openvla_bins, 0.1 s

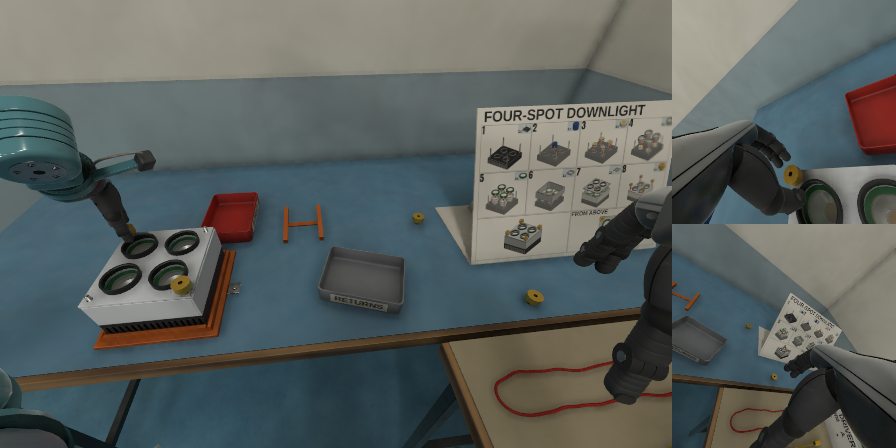R 208 65 212, 0 75 66, 46 -59 67, 96, tips 15 -12 123, 21 106 124, 4 106 125. L -370 4 479, 0 75 66, 67 50 -56, 42, tips 15 -18 124, 21 -75 125, 4 -75 125. Base. Camera 439, 0 -75 -66

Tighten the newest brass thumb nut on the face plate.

128 128 128 128 128 128 255 128 128 128 128 128 128 128 128 128 128 129 129 128 128 128 95 128 125 128 128 132 128 128 132 128 128 128 128
